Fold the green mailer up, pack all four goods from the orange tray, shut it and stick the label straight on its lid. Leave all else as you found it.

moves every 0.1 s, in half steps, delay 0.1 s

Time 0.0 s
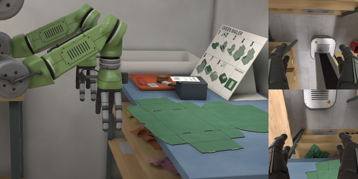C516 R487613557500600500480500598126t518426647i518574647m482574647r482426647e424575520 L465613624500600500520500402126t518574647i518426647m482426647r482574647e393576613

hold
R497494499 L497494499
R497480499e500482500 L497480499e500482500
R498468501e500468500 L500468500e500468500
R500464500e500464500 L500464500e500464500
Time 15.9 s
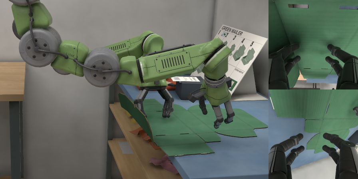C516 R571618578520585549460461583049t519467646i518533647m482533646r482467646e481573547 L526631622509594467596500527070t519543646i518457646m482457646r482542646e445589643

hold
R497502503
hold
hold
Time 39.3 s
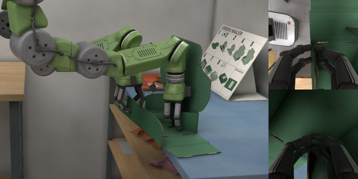C516 R543633605508600499537498593000t518498644i518507645m482495641r482483642e471573569 L505630632506600502595493530000t518504639i518490641m482492641r482510641e429591641

R484544490i500458469 L519496519502516499500
L517496522502514499500
L510496539501510497500
L502496560
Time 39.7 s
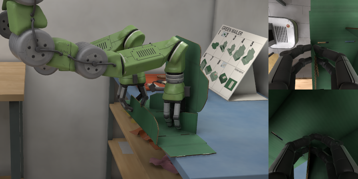C516 R543633606508600500538497593000t518499644i518508645m482495641r482482642e470573569 L507630636506600501597493523000t518505639i518491641m482492641r482510641e430590642

L496496573
L489496579r500473484
Rt500527482 L484496583503500501500t500487492m500528480
L481500579t500489494i500518487m500526482
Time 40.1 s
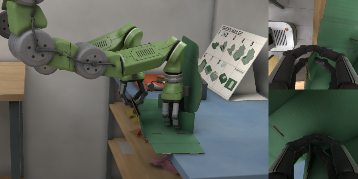C516 R542633607508600500538497592000t518499644i518508645m482495641r482483642e470573569 L506629650508600500597492522000t518505639i518498639m482493642r482509641e428590645

L484504576t500490494i500517488m500523484r500475485
R504502499500500500500 L505500494500500500500t500485493i500523486m500523486r500474485
Lt500483492
Rt500528480i500457468 Li500524485r500473484
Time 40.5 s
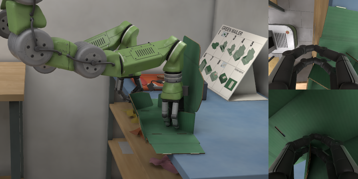C516 R542633607508600500539497592000t518498645i518507645m482495641r482483642e470573569 L505629654508600500597492522000t518506641i518496641m482496640r482506641e428590645

Lt500481490i500526483m500526484r500472482
L496500499t501481490i500528482m500527483r500471482
Rr500532483 Lt501509505i500489505m500489506r500510505
Li500489505
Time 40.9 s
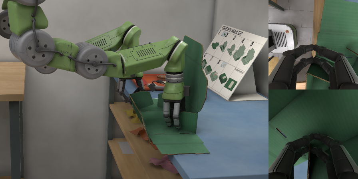C516 R542633606509600499539497592000t518498645i518507645m482495641r482483642e470573569 L506629653508600501597492522000t518506643i518495642m482495641r482506642e428590645

Lt500509504r500509504
R497506499 L498500501
R494522494499498503500 L493502530501500502500
R489540487495496504500 L484502564
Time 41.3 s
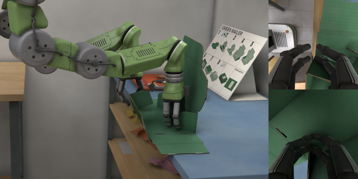C516 R542633606509600500538497592000t518498645i518507645m482495641r482483642e470573569 L505629655507600501597493522014t519515646i518485646m482485646r482515646e428590646

R487546485 L484504557
R487546485495498504500 L494504527
R487546485495498504500 L503502503503500501500
Rt500527481
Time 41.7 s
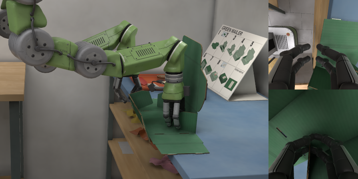C516 R542633606508600499537498593000t518499644i518508645m482495641r482483642e470573569 L503629663507600501597493522014t519515647i518485646m482485646r482515646e427590647

L503500495
hold
hold
L501500496
L502500493
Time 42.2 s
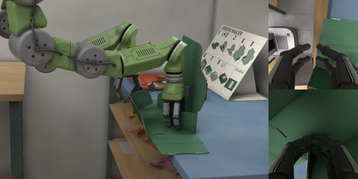C516 R542633606508600499537497593000t518499644i518508645m482495641r482483642e470573569 L503629663507600501597493522014t519515647i518485646m482485646r482515646e427590647

hold
hold
hold
L501486496504502480500t500505500i500495500m500495500r500505500
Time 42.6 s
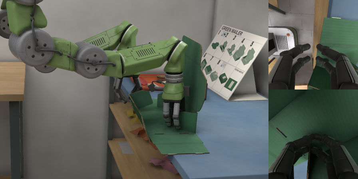C516 R542633606508600499537497593000t518499644i518508645m482495641r482483642e470573569 L503629662507600501597493522014t519515647i518485646m482485646r482515646e427590647

L501474491508504458500t500510500i500489500m500489500r500511500
L500466487511504448500t500515500i500485500m500484500r500516500
L500466487510504446500t500517500i500482500m500482500r500518500
L502466487510504446500t500518500i500481500m500481500r500519500
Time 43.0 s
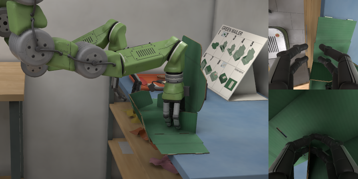C516 R542633606508600499537497593000t518499644i518508645m482495641r482483642e470573569 L503624661534594507592465518037t519527647i518474646m482474646r482526646e410595643

L503470482510504451500t500513500m500486500r500514500
L509480462505504469500t500508500i500491500
L514492439502502487500
L525492433
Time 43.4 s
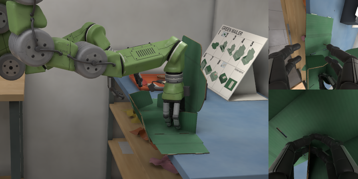C516 R542633606508600499537497593000t518499644i518508645m482495641r482483642e470573569 L505618656559580510579440513068t519542647i518458646m482458646r482542647e398597643

L531488444
L530486468
L526488488
L523490499
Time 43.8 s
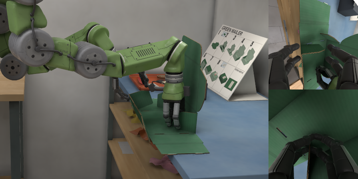C516 R542633606508600499537497593000t518499644i518508645m482495641r482483642e470573569 L510616647559580510579440513069t519543647i518457646m482457646r482542646e404597644

L521492502
L521494502
L521494502
L516496499
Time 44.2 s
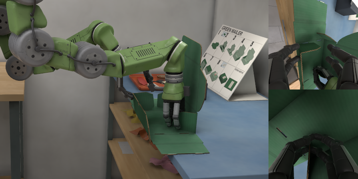C516 R542633606508600499537497593000t518499644i518508645m482495641r482483642e470573569 L514614648559580510579440513069t519543647i518457646m482455646r482542646e408597644

L506500498m500503500
L488506495
L473512494
L468516491
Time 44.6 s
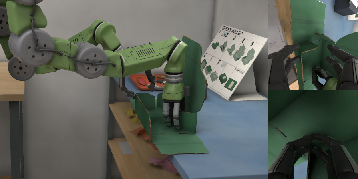C516 R542633606508600499537497593000t518499644i518508645m482495641r482483642e470573569 L513614647559580510579440513069t519543647i518457646m482457646r482542646e406597644

L466518498m500499500
L465516530m500499500
L465510563499498498500
L472508563502484485500
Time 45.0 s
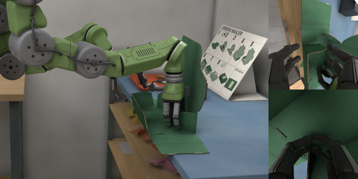C516 R542633606508600499537497593000t518499644i518508645m482495641r482483642e470573569 L506617651560580510579440513069t519543647i518457646m482457646r482542646e396596643

L478512545506470471500
L484514528509462463500
L486512521508458460500
L489512518508458458500
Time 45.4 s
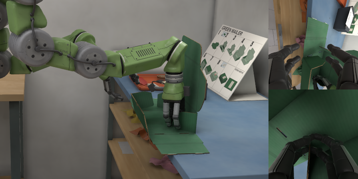C516 R542633606508600499537497593000t518499644i518508645m482495641r482483642e470573569 L501619661570566526561425525070t519543647i518457646m482457646r482543646e381595644

L491514518510460457500
L491514518510460457500
L494516514508460458500
L505534503506470467500
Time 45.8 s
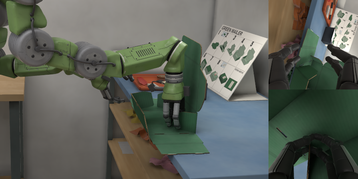C516 R542633606508600499537497593000t518499644i518508645m482495641r482483642e470573569 L498621666575542551527410534070t519543647i518457646m482457646r482543646e377595653

L514550491504482480500
L513538489503490491500
L506516494501496497500
hold
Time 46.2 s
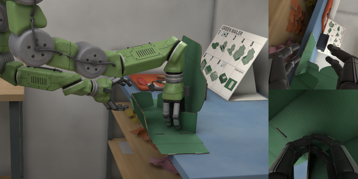C516 R542633606508600499537497593000t518499644i518508645m482495641r482483642e470573569 L499628666573530561510406533070t519543647i518457646m482457646r482543646e383597654

hold
L508520498
L518534497
L538528501
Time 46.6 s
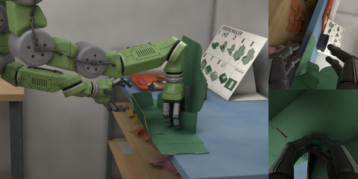C516 R542633606508600499537497593000t518499644i518508645m482495641r482483642e470573569 L500631666573530561511406534070t519543647i518457646m482457646r482543646e384598653

L552506507500500500500
L539482511501504491500
L514462512504510480500
L497460511506518467500
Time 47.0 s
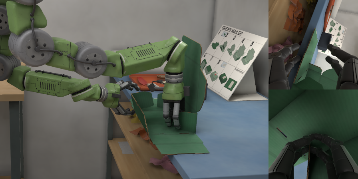C516 R542633606508600500537497593000t518499644i518508645m482495641r482483642e470573569 L508630668576526560507406533070t519543647i518457646m482457646r482543646e387599650

L496462508510522457500
L500458506508520464500m500508500
Rr500532484 L505448509505516475500m500515501
Ri500457469 L508438512500510487500m500521501
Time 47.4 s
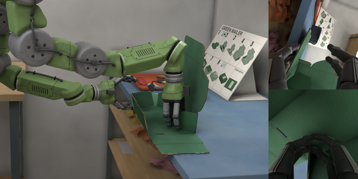C516 R542633606509600499537498593000t518499644i518508645m482495640r482482642e470573569 L507622670587505550489405528070t519543647i518457646m482441645r482543646e379597647

L509434514497504497500m500526501
L511430513494502502500m500530501
L514434510489498506500m500533500
L519444507478494515500m500535500
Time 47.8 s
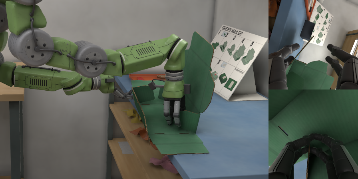C516 R543631605509600499537497593000t519499644i518507644m482494640r482482642e471572569 L507610672589506546490405531070t519543647i518457646m482442645r482543646e376595644

Rm500472478 L526458502467490527500m500535499
L531466499459488536500m500532498
L532472494456488539500m500528497
R506504500500500500500i500458471 L499510498513504488500
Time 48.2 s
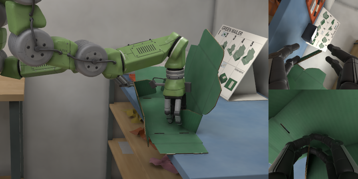C516 R543629605509600499537497593000t519499644i518507644m482493639r482481642e471572569 L510604674581533549505414550070t519543647i518457646m482460646r482543646e386595644

Lm500519498
Ri500457468m500472476r500533483 Lm500502501
Lm500493503
Lm500488503
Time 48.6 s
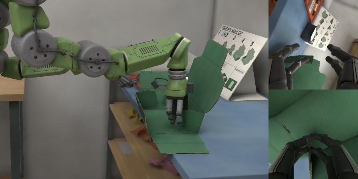C516 R545630605509600499537498593000t518498645i518507646m482495641r482482643e471572569 L510605674585521549499409542070t519543647i518457646m482479644r482543646e380595644

R496502499t500528480m500471475 Lm500485502
R496510499 Lm500484501
R493518498 Lm500485500
R491522499 Lm500486500
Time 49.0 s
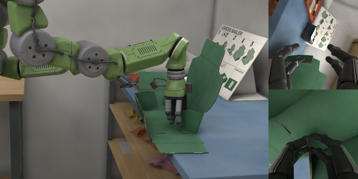C516 R544631605509600499536498593000t518498645i518507646m482495641r482482643e470573569 L509606674585521549499409542070t519543647i518457646m482465647r482543646e379595644

R493522498 Lm500489500
R494522495 L499500498m500492500
R496524495501500502500 Lm500494500
R496528493 Lm500496500
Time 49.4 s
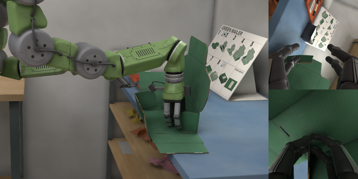C516 R543633605510599499537497593000t518498645i518507645m482495641r482482643e470573568 L509606674585521549499409542070t519543647i518457646m482455647r482543646e380595644

R494532494 L506502498m500498500
L514502498
L518500498m500501500
L523498499
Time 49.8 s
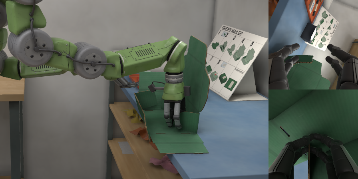C516 R543633605510600500537496593000t518498645i518507645m482495641r482482643e470574568 L510606674585521549499409542070t519543647i518457646m482453647r482543646e381596644

L523498499m500502500
L523500499m500503500
L525498499m500504500
R494532494 L525498499
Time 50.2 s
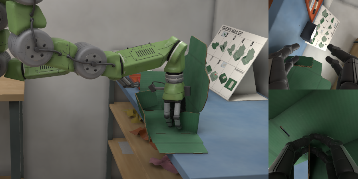C516 R543633605510599500537496593000t518498645i518507645m482495641r482482643e470574568 L514606674585522549499409542070t519543647i518457646m482455647r482543646e385597644

L523498499m500503500
hold
Lm500502500
Lm500502500
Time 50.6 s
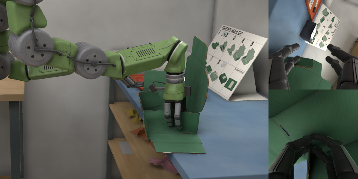C516 R544633606510599500537496593000t518498645i518507645m482495641r482482643e470573568 L516605674585522548500409542070t519543647i518457646m482457646r482543646e387597644

hold
L507498502493500504500
L508494506482504516500
L511488507472506525500
L512486505467506529500m500502501
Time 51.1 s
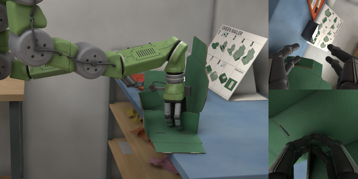C516 R544633606510599500537496593000t518498645i518507645m482495641r482482643e470573568 L517605675584532545507413549070t519543647i518457646m482457646r482543646e390596642

L513486500466502532500
L511488496468496531500
L511488494468490533500m500501500
L513488494468488533500
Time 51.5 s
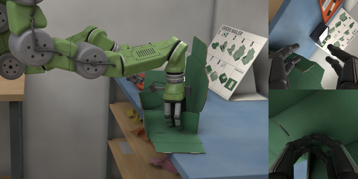C516 R544633606510600500537496593000t518498645i518507645m482495641r482482643e470573568 L519603675574558534524430567070t519543647i518457646m482458647r482543646e404595643

L512488492468486533500
L512492490468482531500
L511494488468480531500
L515496487470480530500m500499500
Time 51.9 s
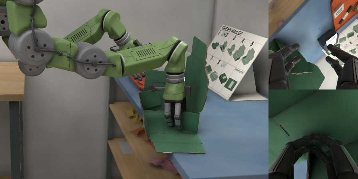C516 R544633606510600500537496593000t518498645i518507645m482495641r482482643e470573568 L520602673556579525529453583070t519543647i518457646m482458647r482543646e422590646

L519500488470480530500
L525504486467480529500
L533504485469480527500m500498500
L539506486469478527500
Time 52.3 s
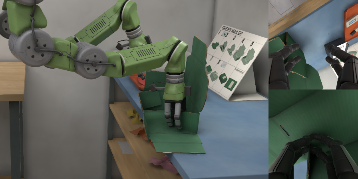C516 R544633606510600500537496593000t518498645i518507645m482495641r482482643e470573568 L524603670536593511524479595070t519543647i518457646m482458647r482543646e439582649

L534504487475482520500
L518502492487490511500
Lm500498499
L499500498
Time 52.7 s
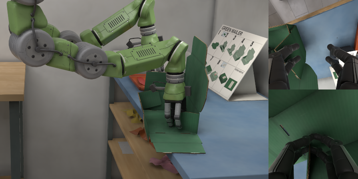C516 R544633606510600500537496593000t518498645i518507645m482495641r482482643e470573568 L529604668524597501515496599070t519543647i518457646m482458647r482543646e447578652

L500500500500500500500
L502500499m500498500
Lm500498500
L503500491500498500500
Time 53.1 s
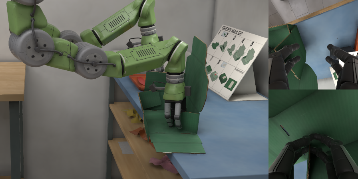C516 R544633606510600500537496593000t518498645i518507645m482495641r482482643e470573568 L529604668524597500515496599070t519543647i518457646m482457646r482543646e447578652

L511504474499492503500
L517506461497488505500
L522508455497484505500m500499501
L522510455497482503500
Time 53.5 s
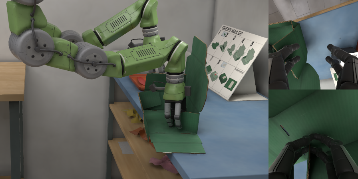C516 R544633606510600500537496593000t518498645i518507645m482495641r482482643e470573568 L531604663522598500509497600070t519543647i518457646m482457646r482543646e450577650

L522516457495480506500
L521520460495484506500
L515528462497490505500
L508534466499494504500i500495501m500500499
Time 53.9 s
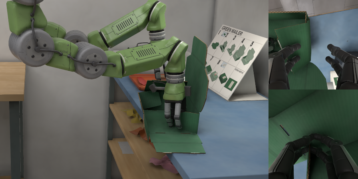C516 R544633606510600500537496593000t518498645i518507645m482495641r482482643e470573568 L535608655518598500497500600065t519543647i518462646m482456647r482543646e455577647

L504540472500496506500i500492501
L502538480500498506500i500490501m500501500
L501530489499500504500i500489501
L501520496i500488501
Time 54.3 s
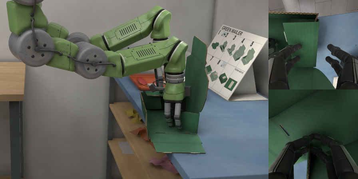C516 R544633606510600500537496593000t518498645i518507645m482495641r482482643e470573568 L536614650514599500495501600066t519543647i518461646m482457646r482543646e456579646

L500516500
L499518503503500501500i500492501
L501520502
L500524500503500503500
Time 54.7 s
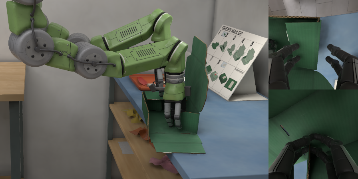C516 R544633606510600500537496593000t518498645i518507645m482495641r482482643e470573568 L536616650513599499495502600070t519543647i518456646m482457647r482543646e456579646

L498526501
L498526501503500501500
hold
Li500494502
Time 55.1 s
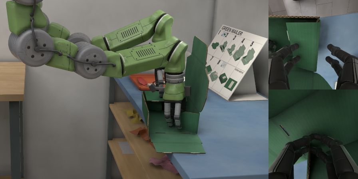C516 R544633606510599500537496593000t518498645i518507645m482495641r482482643e470573568 L536617650512599498495503600071t519543647i518456646m482457647r482543646e457579647

hold
hold
hold
L497512499i500495503
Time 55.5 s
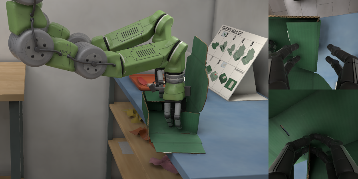C516 R544633606510599500537496593000t518498645i518507645m482495641r482482643e470573568 L536617650512599497495503600071t519543647i518456646m482457647r482543646e457579647

L497504497506500498500
L499498496
L499492496505500496500i500499501
L499494498i500501500
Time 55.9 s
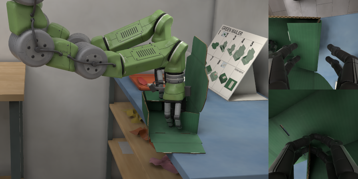C516 R544633606510600500537496593000t518498645i518507645m482495641r482482643e470573568 L536616649513599499495502600075t519543647i518452648m482457647r482543646e456579646

Li500502500
L501504502i500503499
L501510502i500504499
L501516504501500502500i500505499
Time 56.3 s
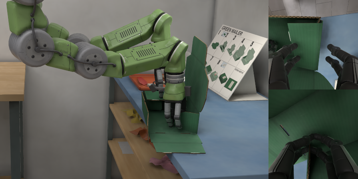C516 R544633606510600500537496593000t518498645i518507645m482495641r482482643e470573568 L536616649513599499495501600075t519543647i518452647m482457647r482543646e455579646

L501518504501500504500i500506500
L501520504i500508500
L501520504i500510500
L499518504503500501500i500511500
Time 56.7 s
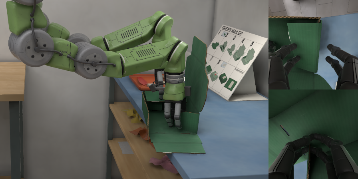C516 R544633606510600501537496593000t518498645i518507645m482495641r482482643e470573568 L536618650512599498495502600075t519543647i518452646m482457647r482543646e456579646

L499516504i500511501
Li500512501
Li500513501
Li500513501
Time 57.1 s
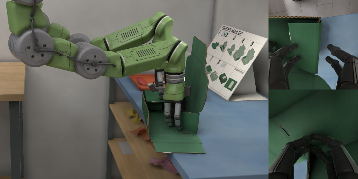C516 R544633606510600501537496593000t518498645i518507645m482495641r482482643e470573568 L536619649511599498495503600074t519543647i518453646m482457647r482543646e456579646

Li500514501
Li500515501
L499512504
L499504504506500498500i500516500
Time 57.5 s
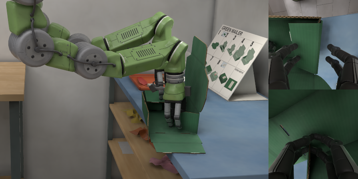C516 R544633606510600501537496593000t518498645i518507645m482495641r482482643e470573568 L536618649511599498495503600073t519543647i518454646m482457647r482543646e456579646

L499496503i500516500
L500490500505500496500i500516500
L501484497
Li500503500
